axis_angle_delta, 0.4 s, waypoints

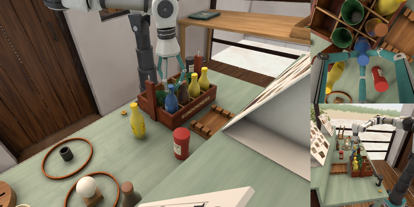R 444 -510 171, 2 -1 -100, 94 -34 2, 17, tips 0 -13 198, 13 8 199, -13 9 199. Base. Camera 719 -1056 566, -43 67 -60, 87 48 -9

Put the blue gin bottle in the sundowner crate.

position: 0.0 0.1 -1.3; rotation: -0.33 -0.94 0.09 0.2; gripper: 3.7; thumb: 0.0 2.7 -1.1; index: -4.1 -2.0 -2.2; middle: 4.1 -2.3 -2.4
base: 0.0 0.0 0.0
